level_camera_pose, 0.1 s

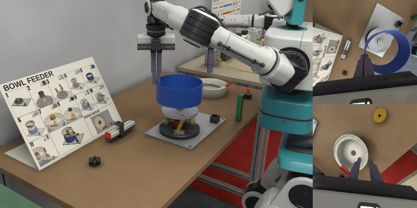R 282 549 1746, -2 97 -25, 8 25 96, 30. L 2 411 1183, 1 100 0, 100 -1 -2, 3. Base. Camera 640, 0 39 92, 100 0 0
R571637686498597475508525596030 L500603546501600500600499498003 B500500500

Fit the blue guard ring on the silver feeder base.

R571637686498597475508526596030 L502603550502600500599498514000
